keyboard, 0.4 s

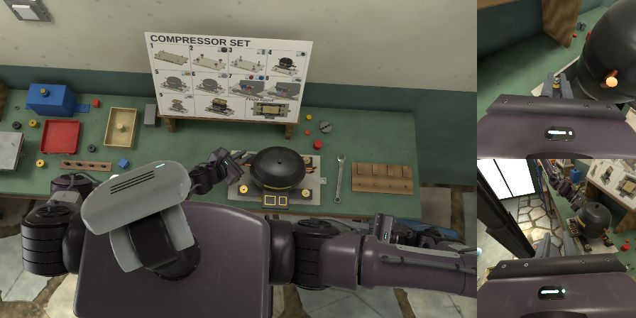R 274 1089 171, -89 40 23, 25 0 97, 24. L 23 1283 446, 64 53 56, 66 0 -75, 12. Base. Camera 1339, 0 95 32, 100 0 0

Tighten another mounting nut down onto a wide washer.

L> a1 w1 e14 x12
